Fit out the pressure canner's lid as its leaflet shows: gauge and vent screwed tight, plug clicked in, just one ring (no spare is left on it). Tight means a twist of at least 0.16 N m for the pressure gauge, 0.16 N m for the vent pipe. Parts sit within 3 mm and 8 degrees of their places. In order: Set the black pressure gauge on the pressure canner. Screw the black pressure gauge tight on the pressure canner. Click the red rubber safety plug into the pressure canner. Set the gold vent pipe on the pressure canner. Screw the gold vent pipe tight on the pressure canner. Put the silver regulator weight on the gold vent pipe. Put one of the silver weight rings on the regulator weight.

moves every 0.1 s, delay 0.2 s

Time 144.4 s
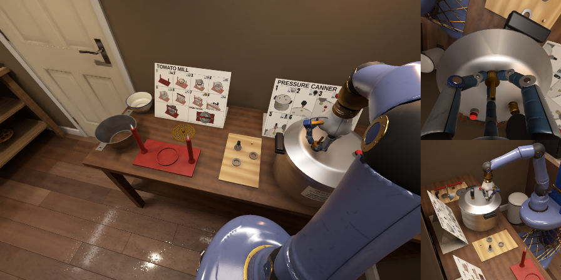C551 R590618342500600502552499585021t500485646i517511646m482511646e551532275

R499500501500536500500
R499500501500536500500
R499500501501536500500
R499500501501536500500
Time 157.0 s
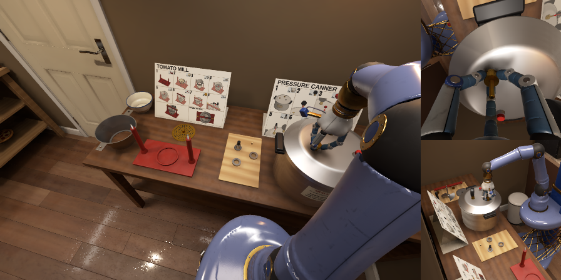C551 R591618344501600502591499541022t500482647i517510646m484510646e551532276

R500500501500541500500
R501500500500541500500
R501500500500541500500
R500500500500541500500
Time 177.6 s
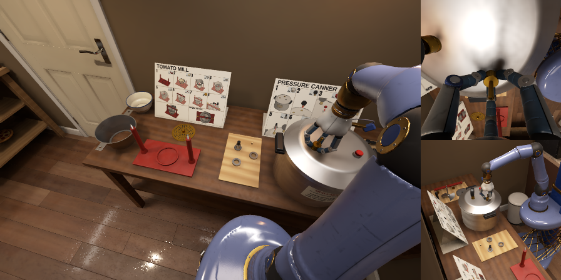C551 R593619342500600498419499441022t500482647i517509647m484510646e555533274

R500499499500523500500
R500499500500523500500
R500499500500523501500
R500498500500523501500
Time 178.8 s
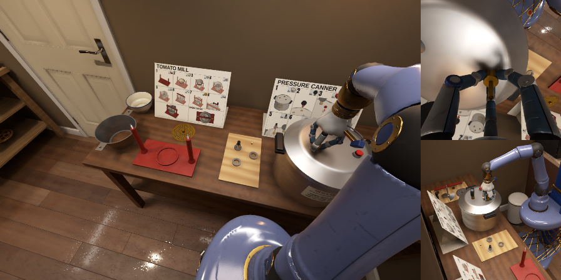C551 R592619341498600499409498541022t500482647i517509646m483509646e554533275

R499499501500522500500
R500499500500522500500
R500498500500523500500
R500498500500523500500
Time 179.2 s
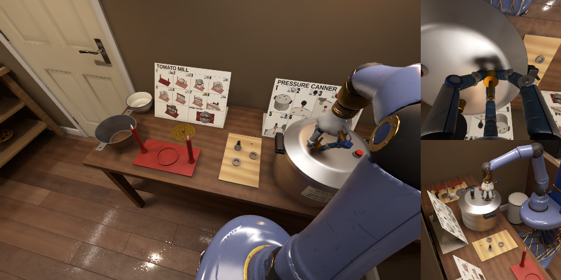C551 R592619342498600500428499570022t500481647i516510646m483509646e554533275

R500499501500523500500
R500499501500523500500
R500499501501523500500
R500499501501523500500
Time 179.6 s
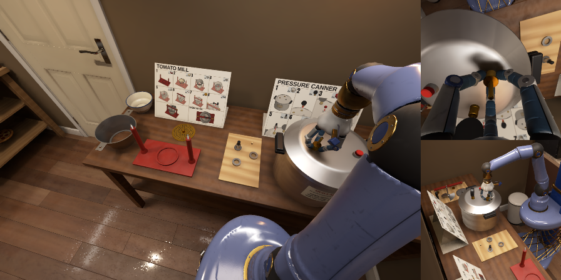C551 R591619342498600500457499590022t500481647i516510647m483509646e553533276

R500499500500522500500
R500499500500522500500i484492492m515492492
R500499500500523500500
R500498500500523500500
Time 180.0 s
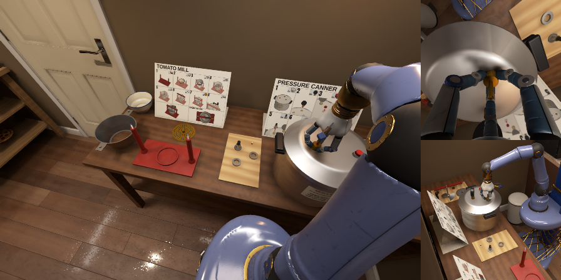C551 R591619342499600501489499599022t500482647i516510646m483509646e553533275

R500498500500523500500
R500499500501523500500
R499499500501523500500
R500498500500523500500
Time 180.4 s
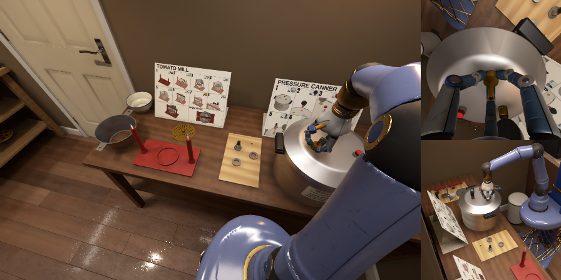C551 R591619343499600502524499597022t500482647i517510647m484509646e552533276

R500498500500523500500
R500498500500522500500
R500498500500523500500
R500499500500523500500
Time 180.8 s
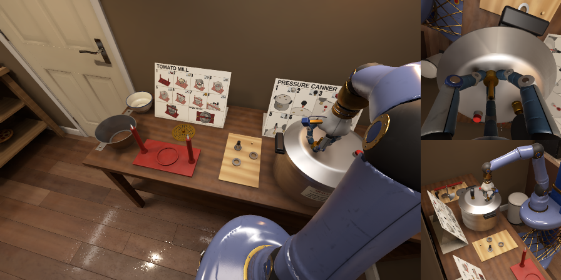C551 R590619343500600502556498583022t500482647i517510647m484509646e552533276

R500499500500523500500
R500498500500522500500
R500498500500522500500
R500498500500523500500
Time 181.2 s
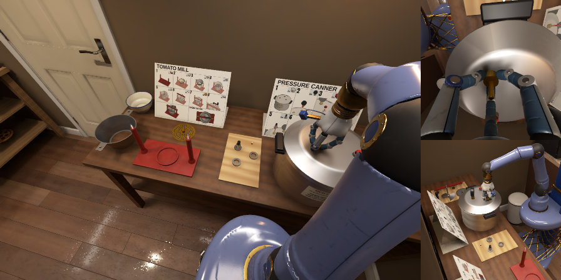C551 R591619344500600502581499558022t500482647i517510647m484510646e552533276

R500498500500523500500
R500498500500523500500
R500498500500523500500
R499498500500523500500
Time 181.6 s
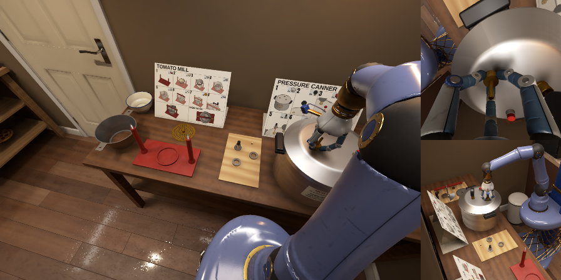C551 R591619344501600501596499527022t500482647i517510647m484510646e551533276

R499498500500523499500
R500498500500522499500
R500498500500522500500
R500498500500523500500
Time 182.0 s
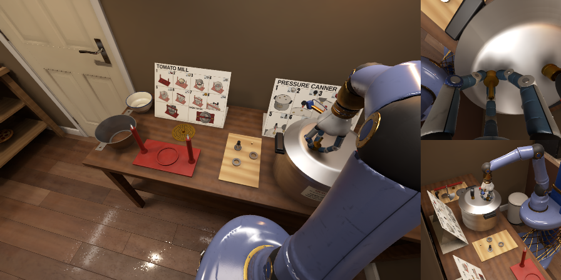C551 R591619344502600501600498492022t500482647i517510647m484510647e551533277

R500498500500523500500
R500498500500523500500
R500498500500522500500
R500499500500522500500
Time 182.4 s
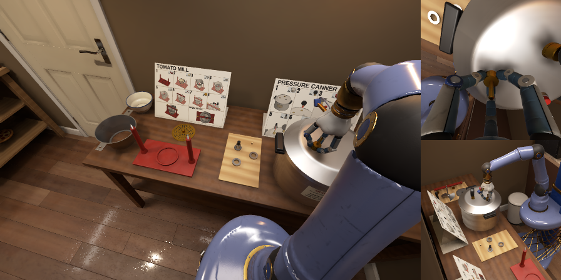C551 R592619345502600500591499459022t500482647i517510647m484510647e550533277

R501499500500523500500
R500498500500523499500
R500498500500523499500
R500498500500523500500
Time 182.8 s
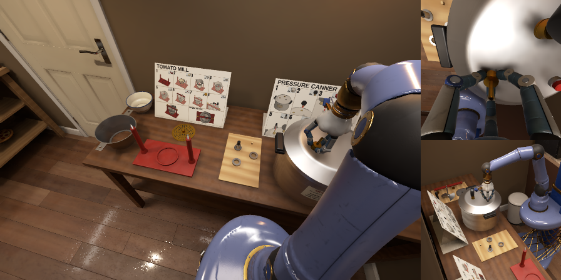C551 R593619345502600500572499430022t500482647i517510647m483510647e550533278

R500498500500522500500
R500498500500522500500
R500499500500523500500
R499499500500523500500
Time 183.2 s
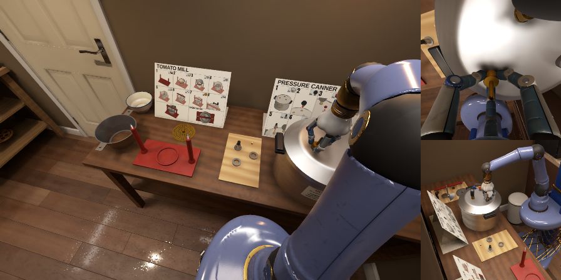C551 R593619344502600499544498410022t500482647i517510647m484510647e549533278

R499498500500523500500
R500499500500523500500
R500499500500522500500
R500498499500523500500
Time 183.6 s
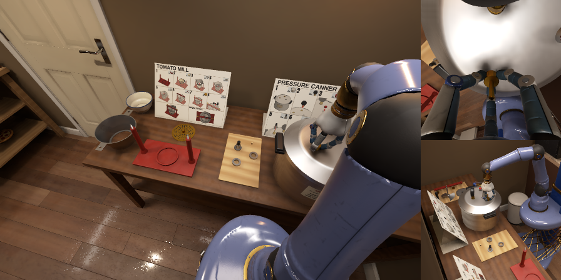C551 R593619344501600498510498401022t500482647i517510647m484510647e549533278

R500498499500522500500i483493491m514490492
R500498499500518500500
R500498499500513500500
R500498499500507500500
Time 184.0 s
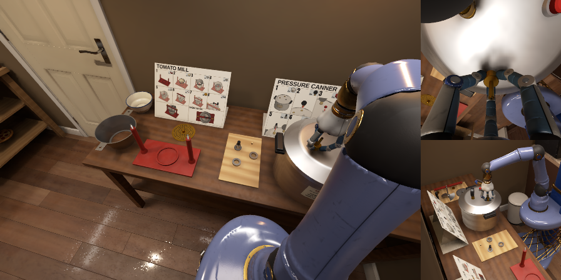C551 R594619343501600498477498403022t500482647i517510647m483509647e548533278

hold
hold
Rt500509496i488494494m511493494
Rt500503498i496498498m504498498
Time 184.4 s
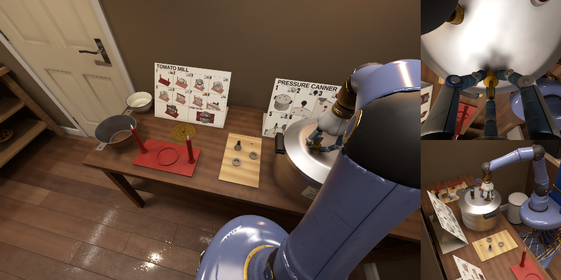C551 R594619343501600498468498405023t500481647i517510647m483509647e548533278

Rt500499500i501500500m499500500
Rt500499500i501501500m499501500
Rt500499500i501501500m499501500
Rt500498500i502502500m498501500
R500500500t500495500i504503500m496503500
Ri504502500
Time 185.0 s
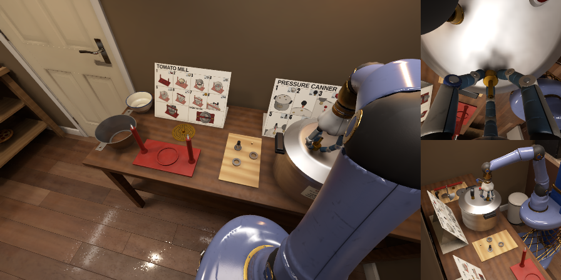C551 R594619343501600498468498405027t500478647i518511647m481510647e548533278

Rm498502500
hold
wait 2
R500500500500489500500
R499500500500477500500
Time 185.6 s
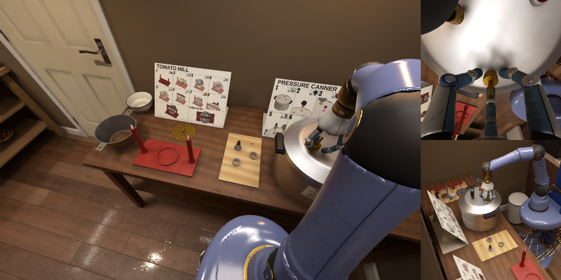C551 R594619343501600498468498405036t500474647i522513647m478513647e548533278

R499500500500464500500
R500500500500454500500
R501499500500450500500
R500499500500449500500
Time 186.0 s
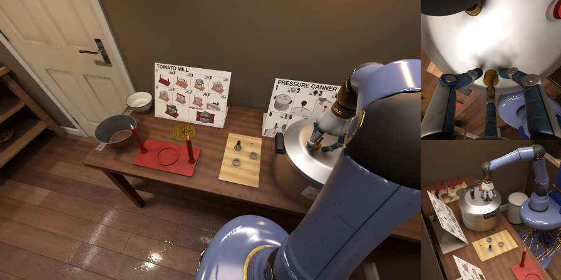C551 R593619344501600498510498401036t500474647i522513647m478513647e549533278

R499500500500449500500
R500500500500449500500
R500500500500449500500
R500500500500448500500
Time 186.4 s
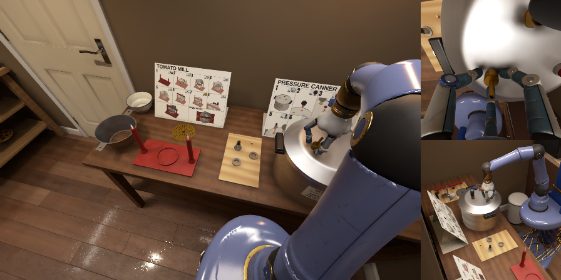C551 R592619345502600500576498436036t500474647i522513647m478513647e550533277

R500500500500448500500
R501500500500449501500
R500500500500449501500
R500500500500449500500
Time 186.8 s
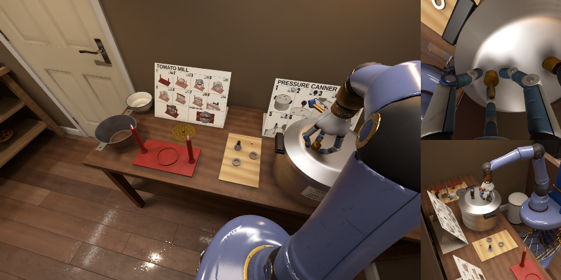C551 R591619344502600501600498508036t500474647i522513647m478513647e551533276

R500499500500449500500
R501499500500448500500
R500500500500449500500
R500500500500449500500
